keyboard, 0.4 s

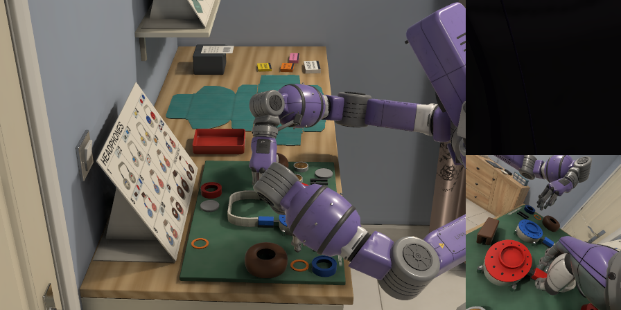R 63 951 1522, 0 100 -4, -16 -4 -99, 13, tips 15 31 124, 24 59 125, 6 60 125, -10 43 55. L 125 910 1253, 0 100 0, -45 0 -89, 31, tips 15 -24 124, 24 -70 125, 6 -70 125, -10 -41 66. Base. Camera 988, -1 48 87, 100 3 0

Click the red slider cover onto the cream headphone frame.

R> r4 w1 x13 thumb -2 -11 3 index 1 4 2 middle 0 4 2
